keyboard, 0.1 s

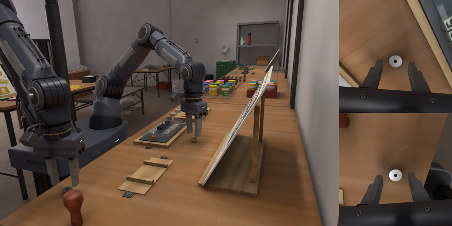R -277 319 569, 0 100 0, -99 0 15, 44. L 79 318 896, 0 100 0, -49 0 87, 44. Base. Camera 361, -1 26 97, 100 4 0

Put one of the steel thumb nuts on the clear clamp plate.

R> w1
